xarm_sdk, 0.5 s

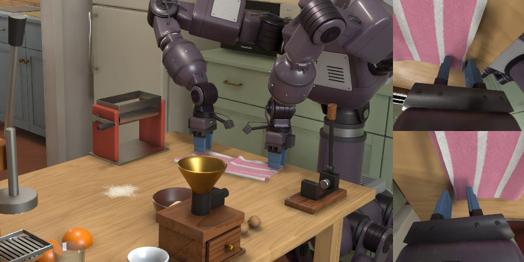R 497 -252 26, 0 1 -100, 97 25 0, 33. L 436 -3 20, 3 1 -100, -97 -24 -3, 33. Camera 2010 1027 682, -72 -63 -29, -66 75 3
right.set_servo_cartesian([496.6, -252.2, 26.1, -179.9, -0.4, 104.2])
right.set_gripper_position(294)
left.set_servo_cartesian([435.5, -3.2, 20.1, -178.4, 0.0, -76.3])
left.set_gripper_position(294)

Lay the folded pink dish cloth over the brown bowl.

right.set_servo_cartesian([496.9, -252.7, 74.7, -179.9, -0.4, 104.2])
right.set_gripper_position(399)
left.set_servo_cartesian([435.4, -4.0, 69.3, -178.4, -0.1, -76.3])
left.set_gripper_position(399)
